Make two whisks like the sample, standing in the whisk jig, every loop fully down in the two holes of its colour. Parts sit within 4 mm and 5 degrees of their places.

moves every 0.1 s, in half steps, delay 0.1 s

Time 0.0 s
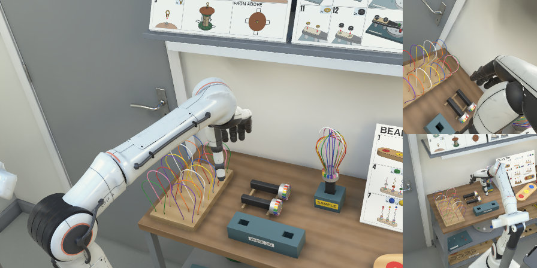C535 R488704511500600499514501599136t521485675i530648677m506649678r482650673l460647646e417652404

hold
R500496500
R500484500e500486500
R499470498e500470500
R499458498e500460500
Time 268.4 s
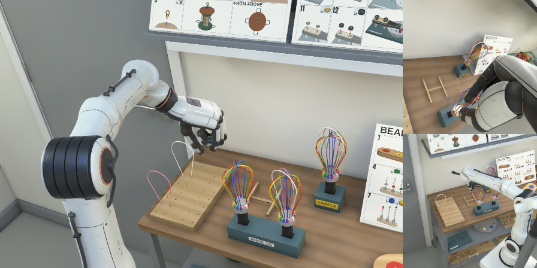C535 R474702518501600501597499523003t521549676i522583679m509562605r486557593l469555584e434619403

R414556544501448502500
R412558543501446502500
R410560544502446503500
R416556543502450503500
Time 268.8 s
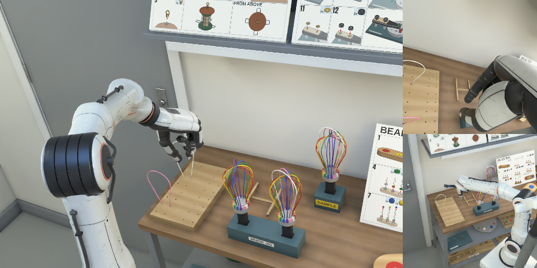C535 R457713527502600499584499555003t522549676i522583679m509562605r486557593l469555584e433619406

R424550538502454503500
R441538530502466503500
R456528520504480502500
R467524516
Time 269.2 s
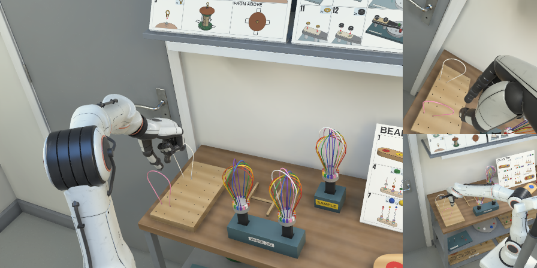C535 R438725537501600498557501582003t522549676i522583679m509562605r486557593l469555584e432620412

R471524514502498503500
R480514510
hold
R501498497
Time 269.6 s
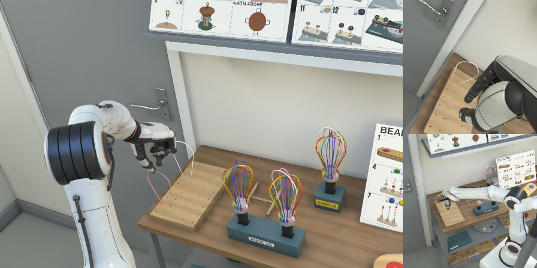C535 R432730540501600499554500584003t522549676i522583679m509562605r486557593l469555584e431621416

hold
hold
R500510496
R497522492
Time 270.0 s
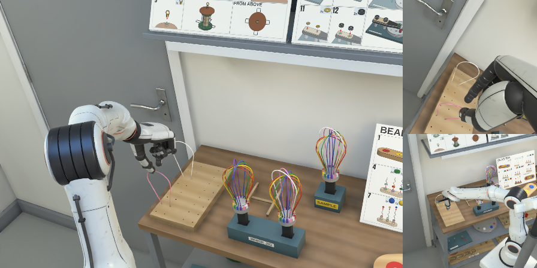C535 R432730540500600500554500584003t522549676i522583679m509562605r486557593l469555584e431621416

R499524494
R500516496
R501508497
hold
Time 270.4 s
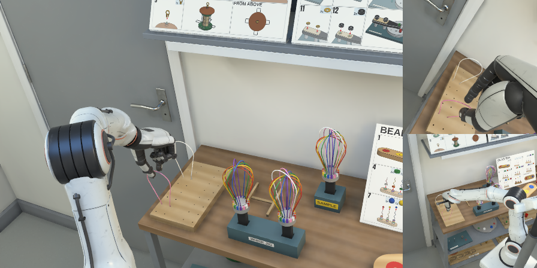C535 R431735539500600500554500584003t522549676i522583679m509562605r486557593l469555584e430621418

hold
Rt500502500i501496499
Rt500504500i501493499
Rt500504500i501494500
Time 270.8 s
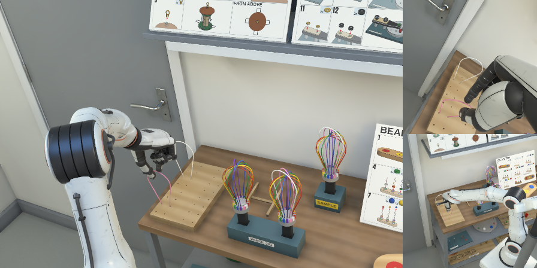C535 R431735539500600500554500584001t522550676i523581678m509562605r486557593l469555584e430621418

Rt500504500i500496500
Rt499504500i500496500
Rt499504500
Rt500504500i500500499
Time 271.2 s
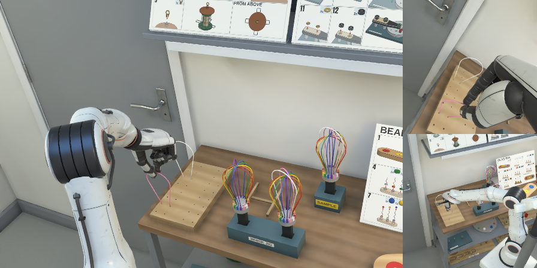C535 R431735539500600500554500584000t521554677i523576679m509562605r486557593l469555584e430621418

Rt501502499i501497499m500500499r500500499l501501499
Rt501501499m500500497r500500497l501501498
Ri501495499m500500496l501501497
Rt500502500i500496499m500500496r500500497
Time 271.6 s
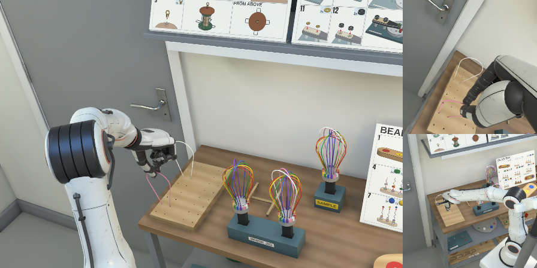C535 R431735539500600500554500584000t522555676i524576678m509562603r486557592l470556583e430621418

hold
R503498501
R504498502
R505498504
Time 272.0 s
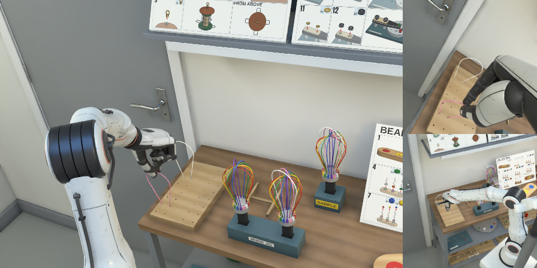C535 R431735539500600500554500584000t521555677i523575678m509562600r486557590l470556581e430622418

R503498505
R503496505
R504492502
R504486500
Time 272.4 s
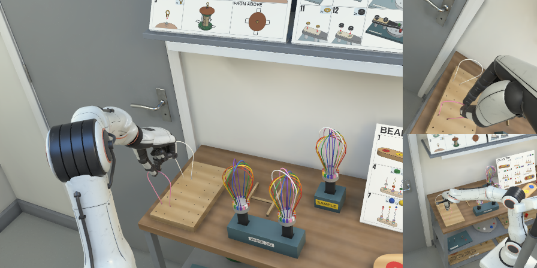C535 R432735541500600500554500584000t521554677i523575678m509562600r486557590l470556581e430622419

R503478498
R501468497
R502460496
R507456493
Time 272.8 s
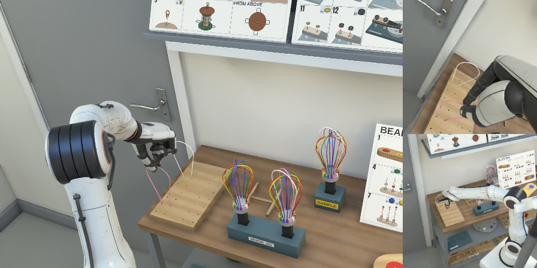C535 R432729541500600500554500584000t521554677i523575678m509562600r486557590l470556581e431621417

R517452489
R532440483
R546424476
R555408471
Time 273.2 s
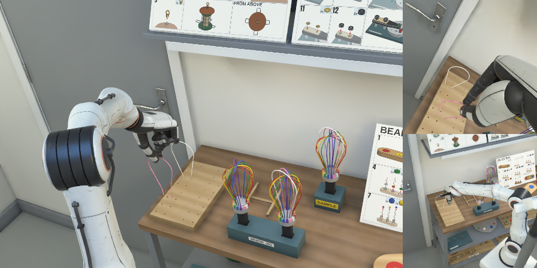C535 R436720539500600500554500584000t521554677i523575678m509562600r486557590l470556581e432620411

R560400467
R563398465
R565400464500502500500
R570404461500514500500
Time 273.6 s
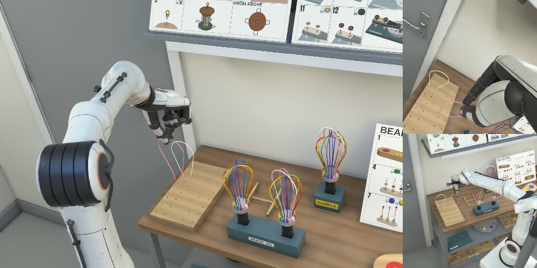C535 R450696532500600501554500584000t521554677i523575678m509562600r486557590l470556581e434619399

R575410458497526499500
R580416458497536499500
R581418459497542499500
R582420458497544499500
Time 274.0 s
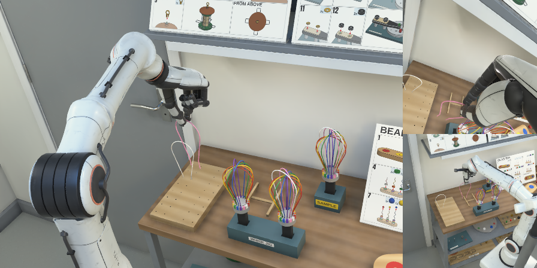C535 R464679524499600501568500573000t521554677i523575678m509562600r486557590l470556581e433619392

R581422459497542499500
R574436461496540498500
R564454467496536498500
R559472470498526497500
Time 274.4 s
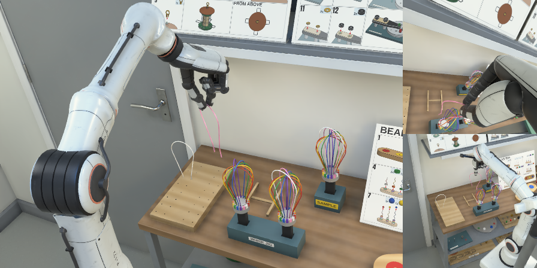C535 R481663515499600502587500549000t521554677i523575678m509562600r486557590l470556581e433619394

R556490472499514498500
R545504477497508499500
R533510482497506499500
R520508490499506498500
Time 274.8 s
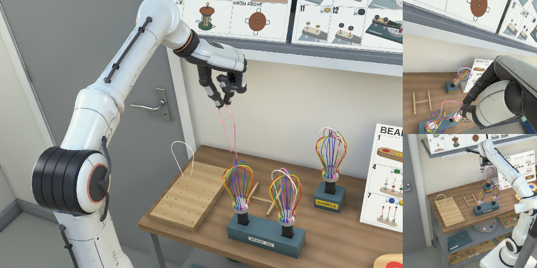C535 R493660509499600501593501537000t521554677i523575678m509562600r486557590l470556581e433619395

R512504493
R505500497
R503500498499500498500
hold
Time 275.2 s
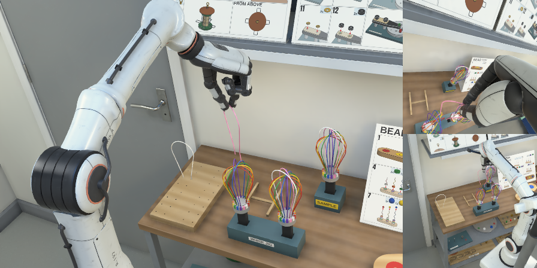C535 R496661508499600501594500535000t521554677i523575678m509562600r486557590l470556581e433619395

hold
hold
R499500498501496502500t501504498m500500499r500501498l500500499
R500502500499492503500t501505498i501496499m500500498l500501498
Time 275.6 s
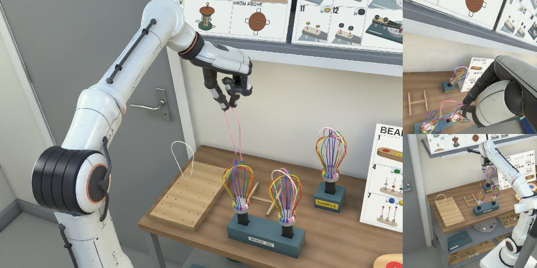C535 R496661508499600501594500535000t521554677i523575678m509562600r486557590l470556581e433619395

R502502499498490504500m500500498r500501497
R500504500499490506500m500500498
R500504500500490504500
R500502500499488503500
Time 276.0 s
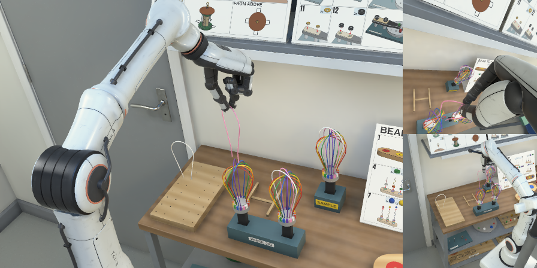C535 R496662508496600499591504542000t522555676i524575679m509562598r486558587l470557579e433619395

R501502497499490503500
R501502497500492504500
R500502500499494503500
R500500500
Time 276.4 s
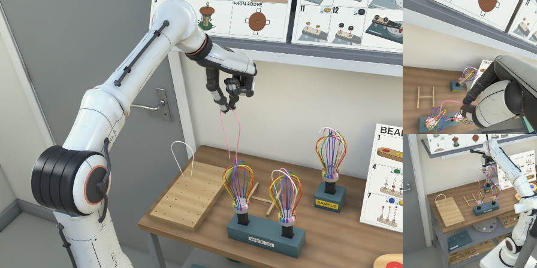C535 R496663508494600498587506548000t522555676i524575679m509562597r486558587l470557579e433619395

hold
hold
hold
R499500498502500499500
